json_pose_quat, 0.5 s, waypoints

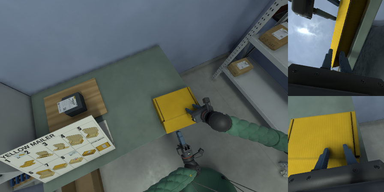R 717 19 897, 64 6 -76, 10 -100 0, 40. L 620 142 838, 97 -7 24, 24 -2 -97, 20. Base. Camera 598 350 1655, 37 -13 -92, -40 -91 -3
{"right": {"position": [0.717, 0.019, 0.897], "rotation": [0.016, -0.938, -0.046, -0.344], "gripper": 0.040}, "left": {"position": [0.620, 0.142, 0.838], "rotation": [0.537, -0.419, 0.450, -0.578], "gripper": 0.020}, "base": [0.000, 0.000, 0.000]}

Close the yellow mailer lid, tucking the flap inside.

{"right": {"position": [0.718, 0.019, 0.893], "rotation": [0.014, -0.938, -0.046, -0.343]}, "left": {"position": [0.615, 0.140, 0.840], "rotation": [0.518, -0.437, 0.471, -0.565], "gripper": 0.016}}
